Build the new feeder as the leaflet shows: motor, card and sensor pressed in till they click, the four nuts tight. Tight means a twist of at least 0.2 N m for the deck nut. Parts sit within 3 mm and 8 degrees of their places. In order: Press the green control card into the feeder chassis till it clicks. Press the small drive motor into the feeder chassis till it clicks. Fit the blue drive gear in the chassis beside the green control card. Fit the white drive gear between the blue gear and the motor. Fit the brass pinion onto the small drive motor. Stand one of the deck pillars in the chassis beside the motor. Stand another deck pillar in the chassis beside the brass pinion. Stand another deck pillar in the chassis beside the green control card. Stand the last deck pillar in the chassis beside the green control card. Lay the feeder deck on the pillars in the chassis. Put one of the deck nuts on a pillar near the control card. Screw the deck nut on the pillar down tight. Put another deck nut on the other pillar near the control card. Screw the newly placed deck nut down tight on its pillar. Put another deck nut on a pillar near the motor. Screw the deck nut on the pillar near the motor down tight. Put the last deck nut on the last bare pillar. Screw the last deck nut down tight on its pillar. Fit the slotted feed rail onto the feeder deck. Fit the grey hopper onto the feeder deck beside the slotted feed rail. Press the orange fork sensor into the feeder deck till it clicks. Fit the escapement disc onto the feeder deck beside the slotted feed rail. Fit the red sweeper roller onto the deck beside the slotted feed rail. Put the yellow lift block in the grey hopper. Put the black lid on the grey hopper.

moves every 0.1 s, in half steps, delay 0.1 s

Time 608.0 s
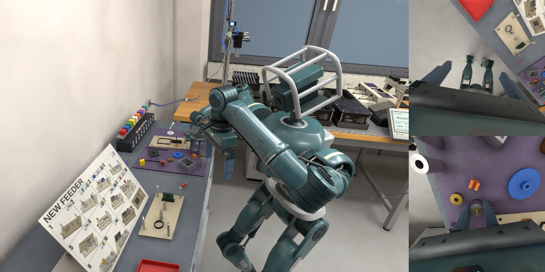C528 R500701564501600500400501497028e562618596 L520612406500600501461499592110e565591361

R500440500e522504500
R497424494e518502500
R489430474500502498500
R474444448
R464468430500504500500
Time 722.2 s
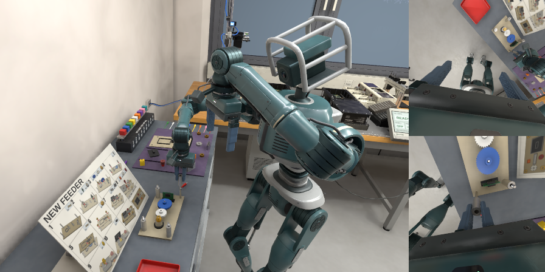C528 R485676470501600500401501515018e492620545 L520588406500600501461499592110e565568361

R500506500
R500506500
R500506500
R500508500
R500510500
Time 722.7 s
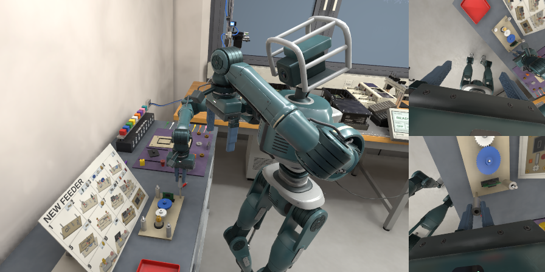C528 R485678470501600500401501515018e492621545 L520588406500600501461499592110e565568361

R500510500
R500510500
R500510500
R500510500
R500510500
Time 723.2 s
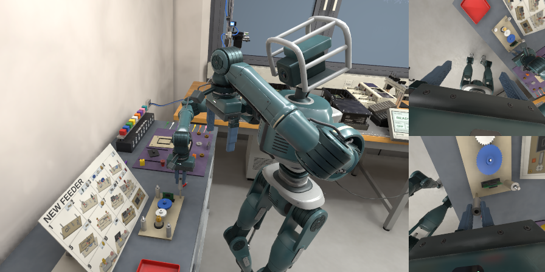C528 R485681470501600500401501515018e493622545 L520588406500600501461499592110e565568361

R500500500
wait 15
R500502500
R500504500
R500508500
R500510500
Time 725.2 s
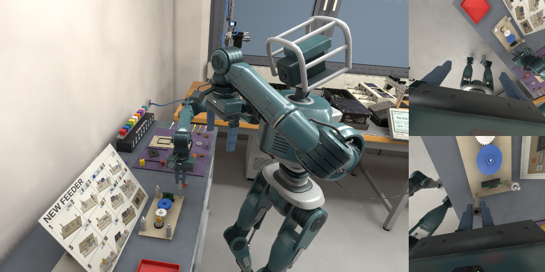C528 R485681470501600500401501515018e493622545 L520588406500600501461499592110e565568361

R500500500
hold
hold
hold
hold
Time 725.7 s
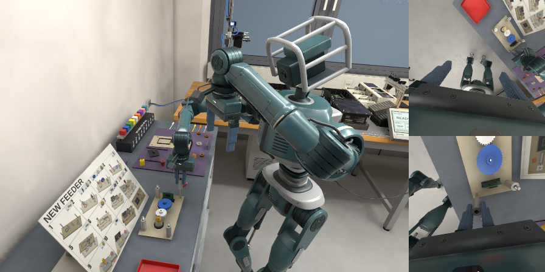C528 R485681470501600500401501515018e493622545 L520588406500600501461499592110e565568361

hold
R500500500
R500504500
R500506500
R500508500
R500508500
R500508500
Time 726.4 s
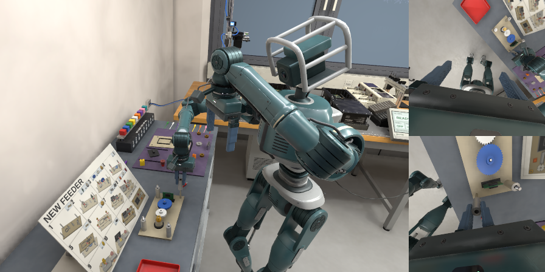C528 R485682470501600500401501515018e493622545 L520588406500600501461499592110e565568361

R500508500
R500508500
R500508500
R500506500
R500506500
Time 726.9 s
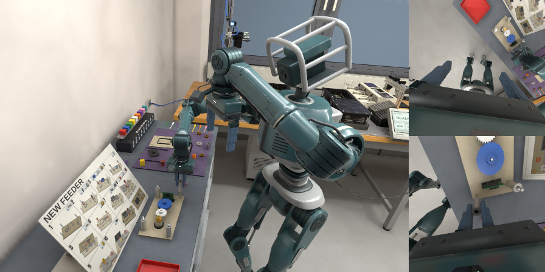C528 R485684470501600500401501515018e493623545 L520588406500600501461499592110e565568361

R500508500
R500508500
R500508500
R500506500
R500506500
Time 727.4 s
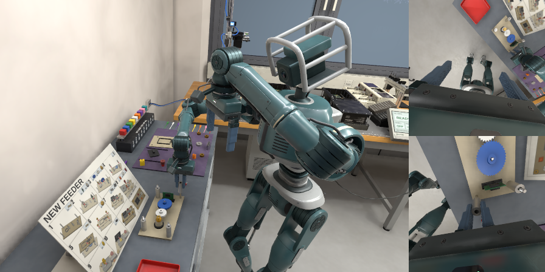C528 R485686470501600500401501515018e493624545 L520588406500600501461499592110e565568361

R500508500
R500508500
R500506500
R500506500
R500508500
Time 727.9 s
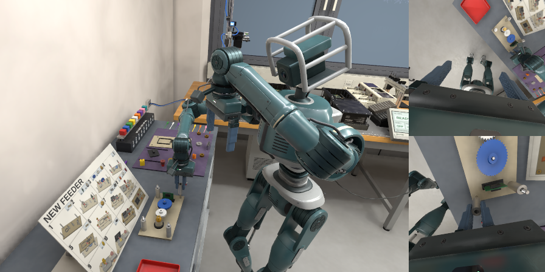C528 R485688470501600500401501515018e493625545 L520588406500600501461499592110e565568361

R500508500
R500506500
R500506500
R500508500
R500508500
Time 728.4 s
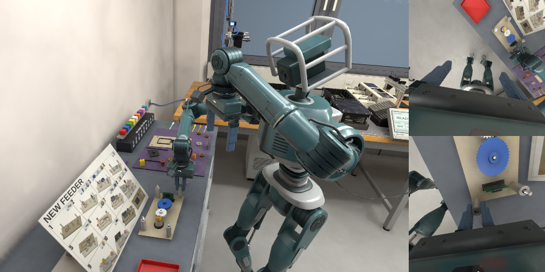C528 R485690470501600500401501515018e494626545 L520588406500600501461499592110e565568361

R500508500
R500508500
R500508500
R500506500
R500506500
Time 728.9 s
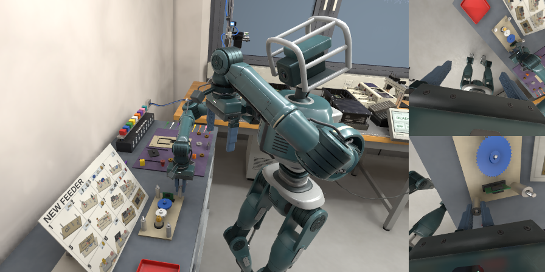C528 R485692470501600500401501515018e494627545 L520588406500600501461499592110e565568361

R500508500
R500508500
R500506500
R500506500
R500508500
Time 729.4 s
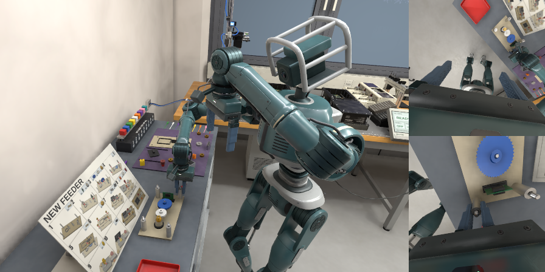C528 R485694470501600500401501515018e494627544 L520588406500600501461499592110e565568361

R500508500
R500508500
hold
hold
hold
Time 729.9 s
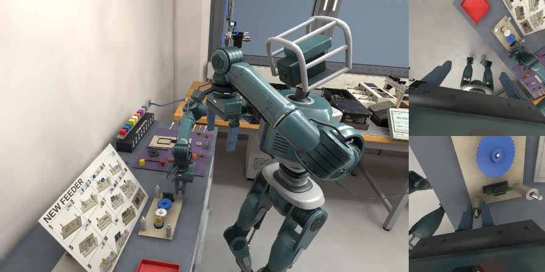C528 R485695470501600500401501515018e494628544 L520588406500600501461499592110e565568361

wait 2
R500506502
hold
R502506502
R504508499
R502508498
hold
R500506498500500498500
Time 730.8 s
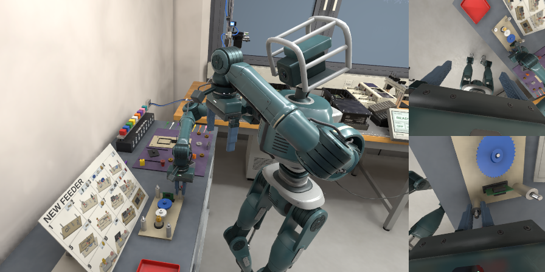C528 R485695470501600500401501515018e494628544 L520588406500600501461499592110e565568361

hold
R498506498
R498506500
hold
R496506503
hold
R499506504
R499508506
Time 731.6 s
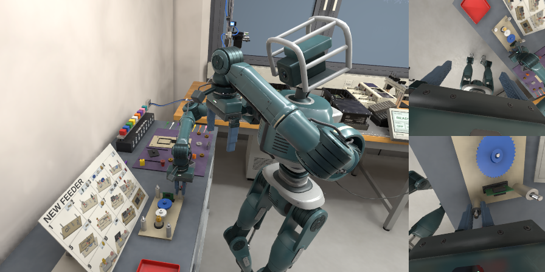C528 R485695470502600500401502515018e494628544 L520588406500600501461499592110e565568361

hold
R501508506
R503508506
R505508505
hold
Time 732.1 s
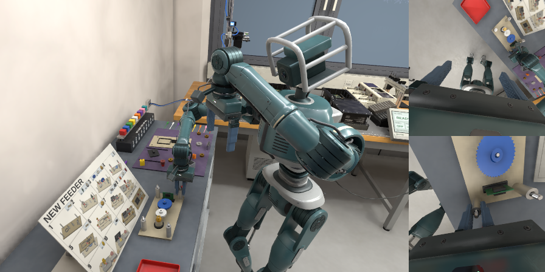C528 R486695470501600499401501515018e494628545 L520588406500600501461499592110e565568361

R504508501
R506508501
R506508499
R504508497
R503508495
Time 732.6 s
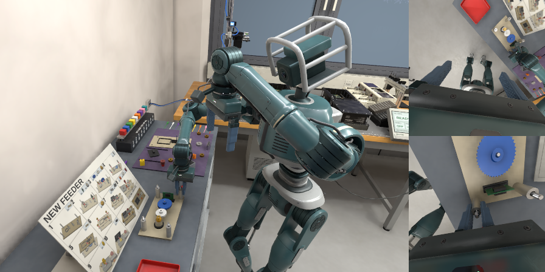C528 R486695470501600500401501516018e494628544 L520588406500600501461499592110e565568361

R501508496
R501508496
R499506494
R497506494
R495506497
hold
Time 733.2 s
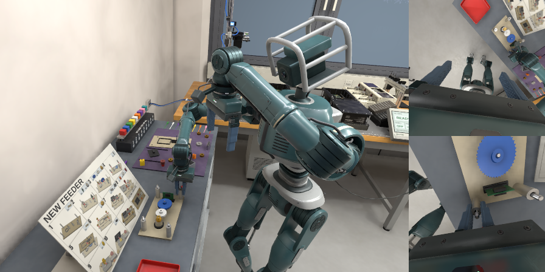C528 R486695470502600500401502515018e494628544 L520588406500600501461499592110e565568361

R493506495
R491506498
R492506500
R494504501
R496506503
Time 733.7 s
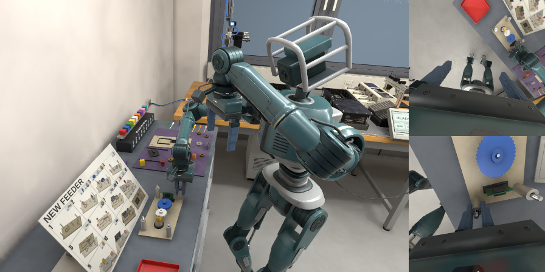C528 R485695470502600500401502515018e494628544 L520588406500600501461499592110e565568361

R499506504
R501506506
hold
R503506504
R503508504
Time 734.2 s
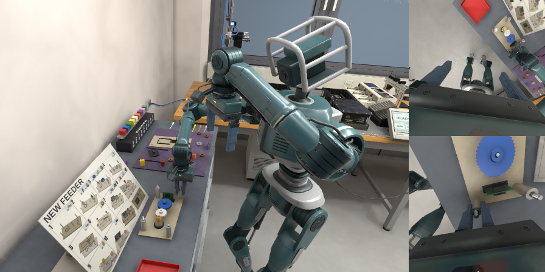C528 R485695470501600499401501515018e494628545 L520588406500600501461499592110e565568361

hold
R503508506
R505508505
R507508505
R509508504
R511510504
hold
R511508502
R512508500
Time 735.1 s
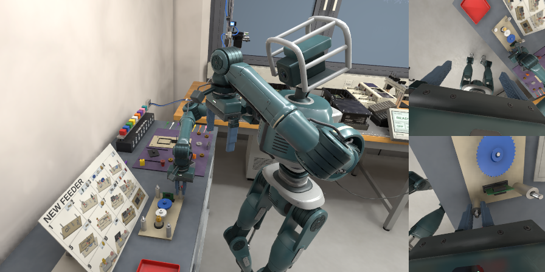C528 R486695470500600500401500516018e494628545 L520589406500600501461499592110e565568361

R514510499
R512510498
R510508498
R508508498
R504508499
R502508500
R500508500
R498508502
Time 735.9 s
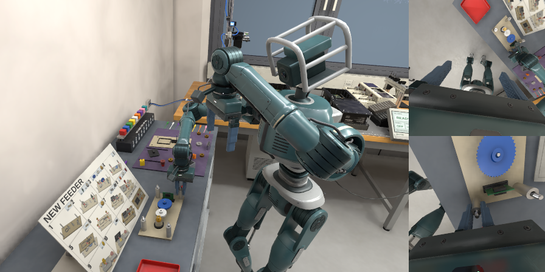C528 R486695470501600500401501516018e494628544 L520588406500600501461499592110e565568361

hold
R498506502
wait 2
R497508505
R499508504500502500500
R498508502500506500500
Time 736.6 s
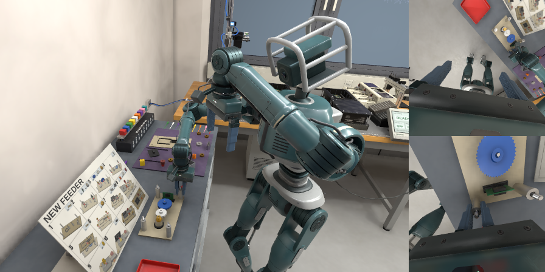C528 R485695470502600500401502515018e494628545 L520588406500600501461499592110e565568361

R499508504500502500500
R501508504502496500500
R501508504502492500500
R499508506500496500500
R501508506500504500500
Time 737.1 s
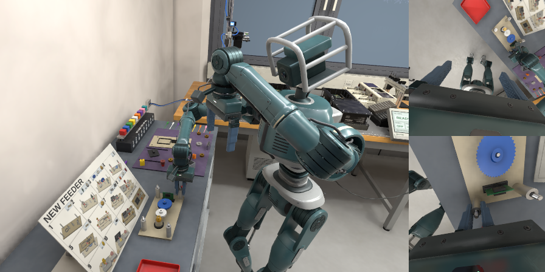C528 R485695470501600500401501514018e494628545 L520588406500600501461499592110e565568361

R501508504502508500500
R501508506
R503508506500498500500
R503508506500494500500
R501508506
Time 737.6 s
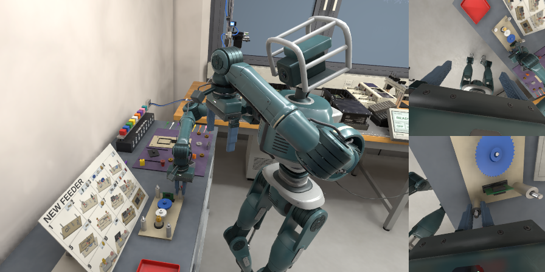C528 R485695470501600499401501516018e494628545 L520588406500600501461499592110e565568361

R503508506502502498500
R503508504502506498500
R501508506502506500500
R501508506502500500500
R501510504502494500500
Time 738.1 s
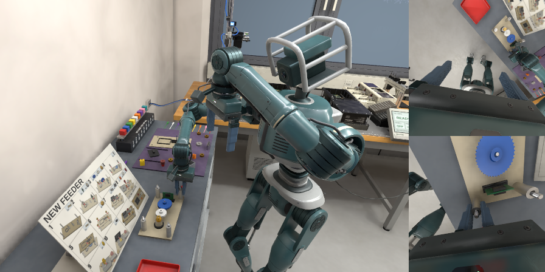C528 R486695470501600499401501517018e494628545 L520588406500600501461499592110e565568361

R501508504502494500500
R499508506500500500500
R499508506500506500500
R499508506502506500500
R497508507502502500500
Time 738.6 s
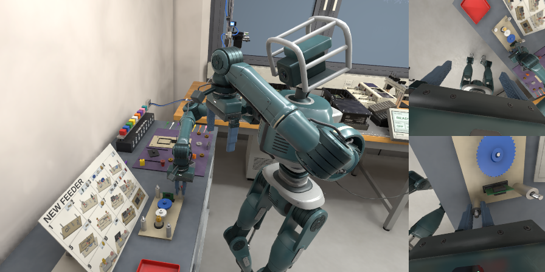C528 R486695470501600499401501516018e494628545 L520588406500600501461499592110e565568361

R500508508502496500500
R500508510502494500500
hold
R502508508502504500500
R502510510502508500500
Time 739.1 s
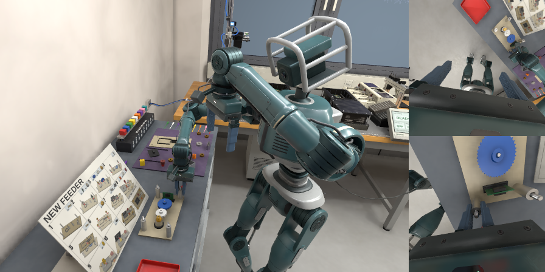C528 R486695470501600499401501514018e494628545 L520588406500600501461499592110e565568361

R504510509
R504508509502496500500
R503510507502492498500
R503510507502496498500
R503508507502504500500
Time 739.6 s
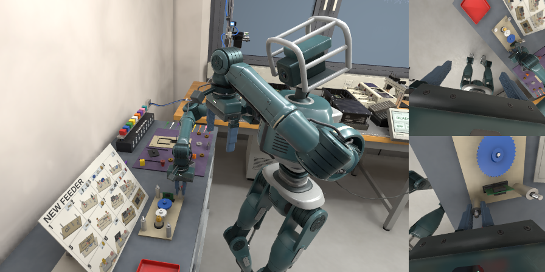C528 R486695470501600499401501514018e494628545 L520588406500600501461499592110e565568361

R503508506502508500500
R501510506
R501510506502498498500
R499508506502494498500
hold
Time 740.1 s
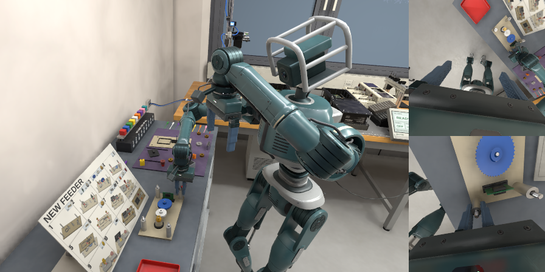C528 R486695470501600499401501516018e494628545 L520588406500600501461499592110e565568361

R497508507500502500500
R497508507500506500500
R498508509502506500500
R496508509502500500500
R498508511502494500500
